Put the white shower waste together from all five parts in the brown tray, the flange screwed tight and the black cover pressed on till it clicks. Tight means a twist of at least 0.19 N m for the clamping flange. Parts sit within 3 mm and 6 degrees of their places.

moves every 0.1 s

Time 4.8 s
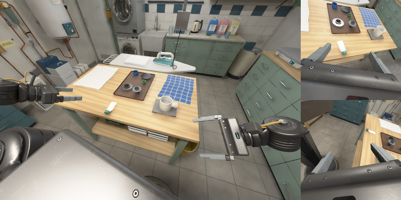C546 R545591287412545515494458591110e643589237 L405589346556558559577491437110e354573249

hold
B500500502
B500500508
B500500516
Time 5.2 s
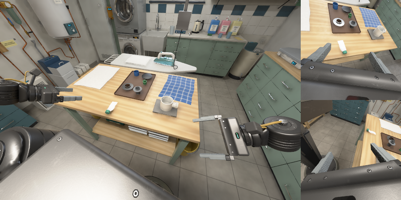C546 R545591287412545515494458591110e642589236 L405589346556558559577491437110e354573250

B500500524
L499500499 B500500531
B500500538
L499500499 B500500545
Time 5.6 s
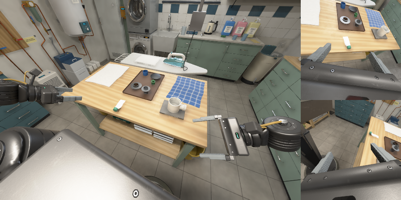C546 R545591287412545515494458591110e643589234 L405589346556558559577491437110e355573251

R499500500 B500500551
B500500557
L499500500 B500500563
B500500567
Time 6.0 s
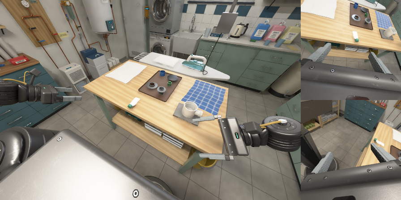C546 R544591287412545515494458591110e643589233 L405589345556558559577490437110e355573252

B500500571
B500500576
B500500579
L500500499 B500500582
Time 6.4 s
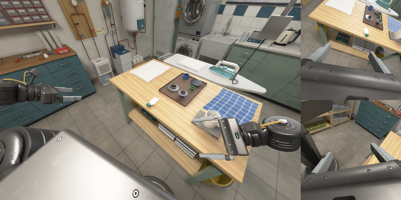C546 R544591287412545515494458591110e642589237 L405589345556558559577490437110e354573249

B500500582
B500500584
B500500584
R500500500 B500500584
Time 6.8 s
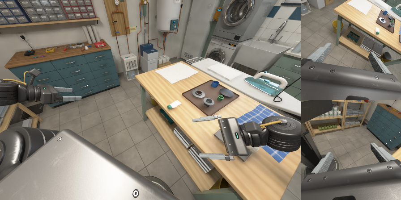C546 R544591287412545515494458591110e643589232 L405589345556558559577490437110e355574253

B500500582
B500500580
B500500579
B500500575
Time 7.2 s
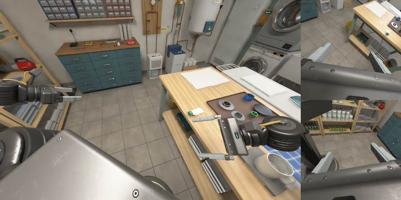C546 R544591287412546515494458591110e643589233 L405589345556558559577490437110e355574252

B500500570
B500500566
B500500561
B500500556
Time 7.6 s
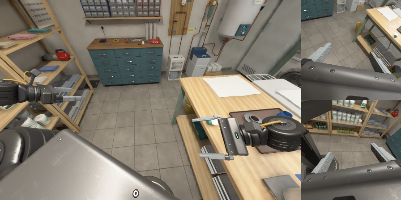C546 R544591287412546515494458591110e643589234 L405589345556558559577490437110e355574251

B500500548
B500500541
L501499501 B500500535
R501500499 B500500528
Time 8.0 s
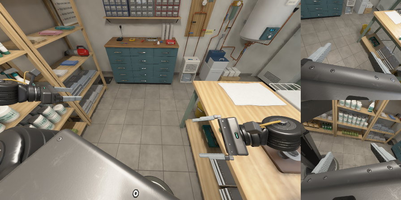C546 R544591287412546515494458591110e643589235 L405589346556558559577490437110e354573250

L501500501 B500500520
L501500500 B500500513
R501500500 L502500500
B505500500
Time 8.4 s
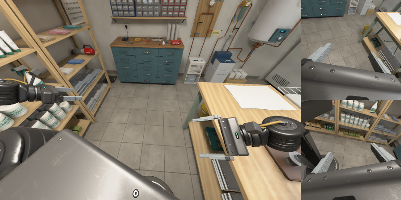C546 R545591287412546515494458591110e643589237 L405589346556557560577490437110e354573249

B515500499
R502500502 B526500500
B535500500
R502501504 B544500499
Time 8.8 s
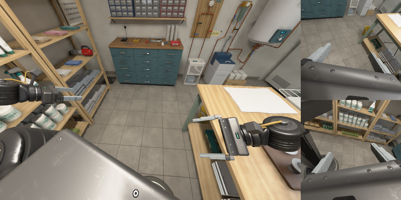C546 R545591287412546515494458591110e642589235 L406589346556557560577491437110e353573247

B552500499
B559500499
B564500500
B567500500
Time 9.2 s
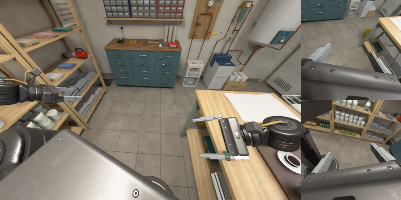C546 R545591287412546515494458591110e641589234 L406589346556557560577491437110e352573246

B567500500
B567500499
B565500499
B561500500
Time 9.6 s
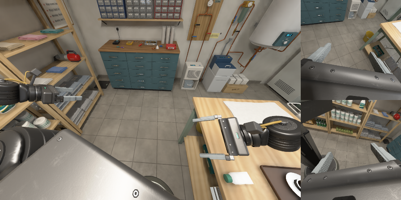C546 R545591287412545515494458591110e641589233 L405589346556558559577490437110e352573246

B556500500
B548500500
B540500500
B531500500
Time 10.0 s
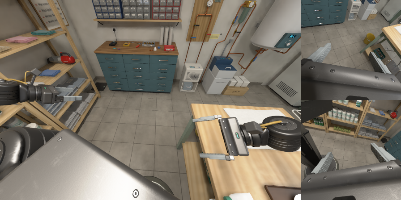C546 R545591287412545515494458591110e642589236 L405589345556558559577490437110e354573248

B521500500
B510500500
B502500498
B499500493
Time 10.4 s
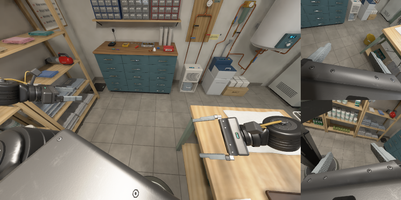C546 R545591287412545515494458591110e642589237 L405589346556558559577490437110e354573248

B500500487
B500500481
B500500475
B500500469
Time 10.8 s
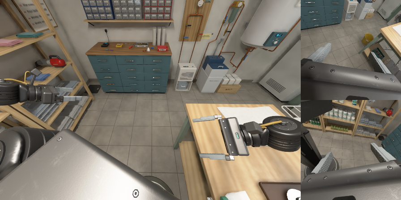C546 R545591287412545515494458591110e642589236 L405589346556558559577490437110e354573249

L501499500 B500500463
R500499498 B500500458
R501500499 B500500453
B500500448
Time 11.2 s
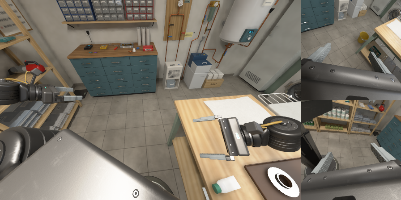C546 R545591287412546515494458591110e643589237 L406589346556558559577490437110e354573250

B500500444
B500500438
B500500435
B500500431
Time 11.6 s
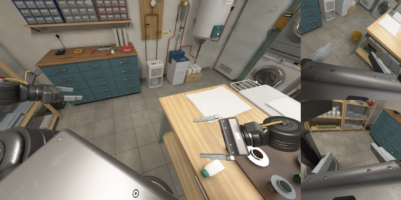C546 R545591287412545515494458591110e643589236 L406589346556558559577490437110e354573249

L501500500 B500500428
B500500424
B500500421
R501500499 B500500420
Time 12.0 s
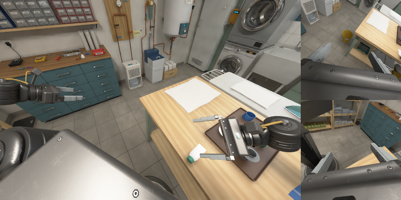C546 R545591287412545515494458591110e642589240 L406589346556558559577490437110e353573245

B500500418
B500500415
B500500414
B500500415
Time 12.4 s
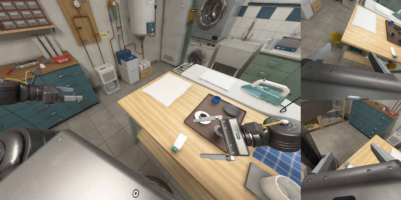C546 R545591287412545515494458591110e642589241 L406589346556558559577490437110e353573245

B500500414
B500500413
B500500415
B500500416
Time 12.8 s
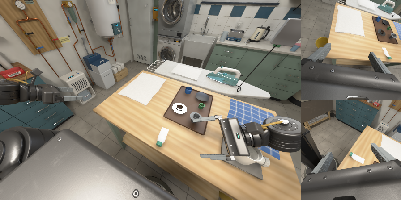C546 R545591287412545515494458591110e642589241 L406589346556558559577490437110e353573245

B500500417
B500500419
B500500423
B500500425
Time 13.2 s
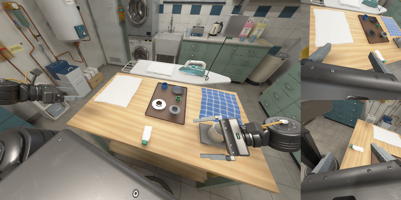C546 R545591287412545515494458591110e642589240 L406589346556558559577490437110e353573245

B500500428
B500500433
B500500435
B500500439
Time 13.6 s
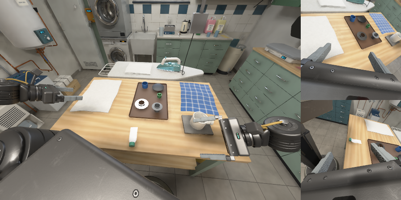C546 R545591287412545515494458591110e642589240 L406589346556558559577490437110e353573246

B500500445
B500500450
R499500500 L499500499 B500500454
B500500460
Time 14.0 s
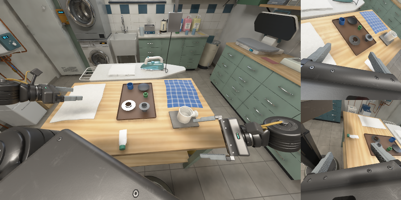C546 R545591287412545515494458591110e642589238 L406589346556558559577491437110e353573247

B500500466
L499500500 B500500471
B500500477
B500500483
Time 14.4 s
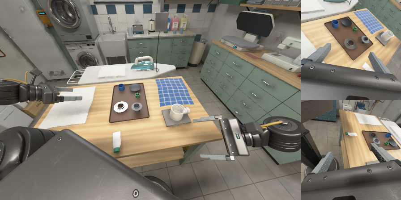C546 R545591287412545515494458591110e642589237 L406589346556558559577491437110e354573248

R499499501 L499500499 B500500489
hold
hold
hold
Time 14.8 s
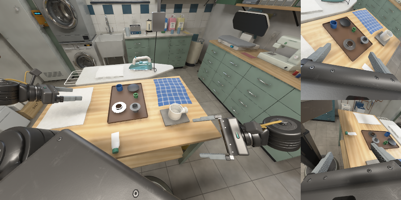C546 R545591287412545515494458591110e643589237 L405589346556558559577491437110e354573249

hold
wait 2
L500500501
L500500504499500500500
L499501509497500499500
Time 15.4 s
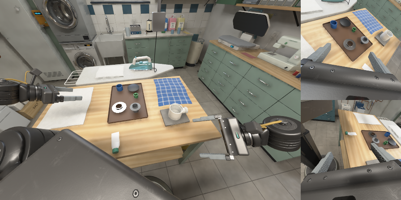C546 R545591287412545515494458591110e642589237 L405589346556558559577490437110e354573250

L498503515495499499500
L499504521494499498500
L499505526493499498500e497492532
L500507531491498498500e497488541
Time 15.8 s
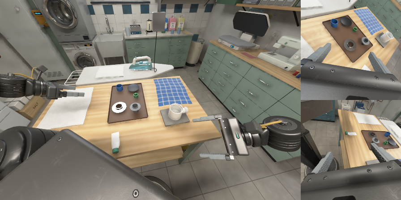C546 R545591287412545515494458591110e643589237 L405590354557561555577483438110e352570259

L501509536489497499500e499485546
L503512539487497500500e502482551
L504513542487497500500e505480555
L506515544486496502500e510479558
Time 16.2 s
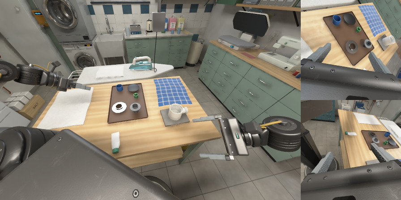C546 R545591287412546515494458591110e643589237 L406595369556569546579473445110e353563279

L508517546485495503500e515478563
L511517547485494505500
L512519546485493506500
L514519544486492508500
